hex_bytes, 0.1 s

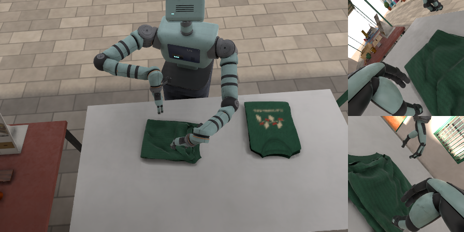R -115 1123 693, 1 100 0, 8 0 -100, 29, tips 13 19 104, 18 60 105, 3 60 105. L -8 1135 466, 0 100 0, 100 0 -7, 45, tips 12 -11 104, 18 -68 106, 4 -68 106. Base. Camera 1284, -3 87 50, 100 4 0

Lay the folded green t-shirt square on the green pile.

803805801800800800A4C8008008008008008008008008007FC8038028008008007088008008008008008008008008007F780D7BE
